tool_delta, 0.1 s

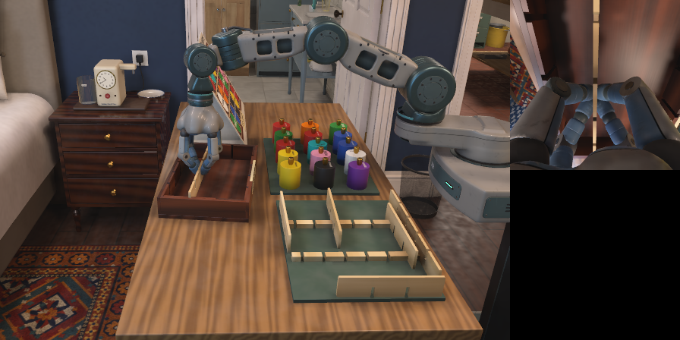R -121 531 1126, -1 100 -9, 67 -6 -74, 4, tips 0 -11 156, 12 0 156, 0 12 156, -11 0 156. Base. Camera 585, 1 43 90, 100 -2 0

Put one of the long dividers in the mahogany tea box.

R500500504500500500496t500524484i462498468m500462466r538498467 B500500500
